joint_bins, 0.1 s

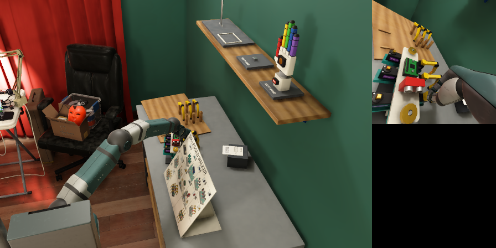R joints 53 58 56 29 0, 529 -598 117, 0 -1 -100, 60 -80 1, 0, tips 14 42 124, 17 53 126, 6 44 69. Torso joints 602. Base. Camera -826 -223 1258, 78 -22 -58, -27 -96 0

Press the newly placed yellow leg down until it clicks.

128 130 127 128 129 0 128 129 128 128 128 128 128 128 128 128 128 128 128
